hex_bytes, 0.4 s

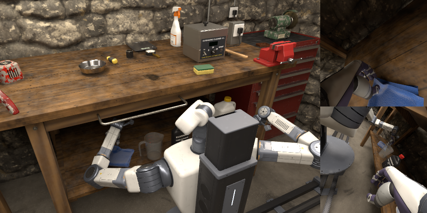R 454 856 1055, 1 100 1, -100 1 9, 30, tips 15 24 125, 21 70 126, 4 69 125, -13 70 121, -28 72 109. L -303 968 1217, 2 100 -3, 54 -3 -84, 21, tips 15 -30 124, 21 -66 125, 4 -66 125, -12 -67 122, -28 -69 110. Base. Camera 1477, -1 50 87, 100 2 0

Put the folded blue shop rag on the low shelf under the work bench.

800800800800800800AF98008008008008008008008008008008008008008008009008F38168307FCB24C20801823802800800800800800800800800800800800800800800800
